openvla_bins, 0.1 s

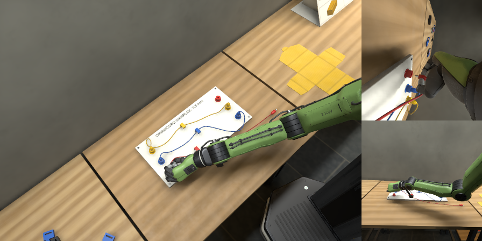R -50 179 1110, -68 -10 72, -53 75 -39, 3, tips 18 33 107, 19 58 108, 7 44 67, -10 42 59. Base. Camera 1104, -6 -50 -86

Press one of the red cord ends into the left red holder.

128 128 128 128 128 128 0 128 128 128 128 128 128 128 128 128 128 128 128 128 128 128
